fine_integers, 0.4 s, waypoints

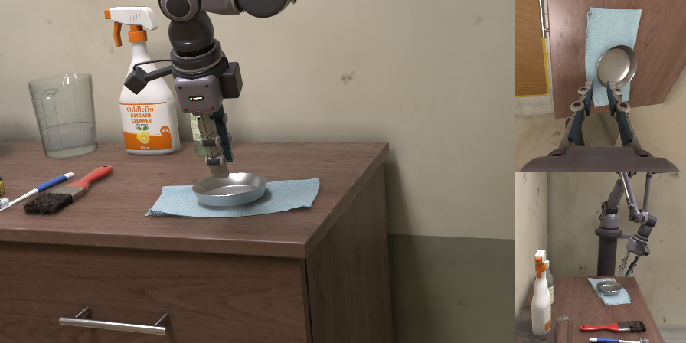R 538 16 86, 6 -35 -93, 16 -92 36, 24. Camera 87 965 363, 37 -89 -28, -93 -36 -10
53808,1632,8609,27651,2324,462,2400

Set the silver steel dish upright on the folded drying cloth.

50476,1915,14593,27629,2323,475,2400
